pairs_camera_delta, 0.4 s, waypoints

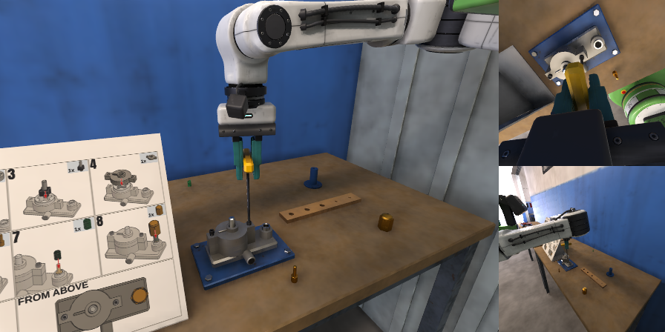R -3 9 456, 2 93 37, 100 -4 5, 20. Base. Camera 364, -2 -93 -37

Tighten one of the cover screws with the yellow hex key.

position x=+1 y=+1 z=+1 rotation rx=+0.2 ry=+10.7 rz=+4.2 grip=-20 | base forward=+0 left=+0 turn_left=+0.0
